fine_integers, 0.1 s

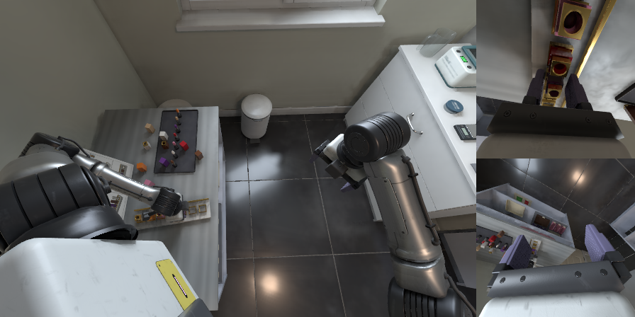R 493 18 382, 0 0 -100, 0 -100 0, 94. L 99 288 45, 0 0 -100, 52 85 0, 38. Base. Camera 198 45 857, 26 30 -92, 76 -65 0
49256,1844,38242,31414,-1,5,9400,9903,28809,4468,8501,30224,-72,3842,0,0,0

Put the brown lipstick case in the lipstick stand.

49256,1843,38238,31414,-2,5,9400,9854,28749,4673,8501,30224,-79,3842,13,-10,0
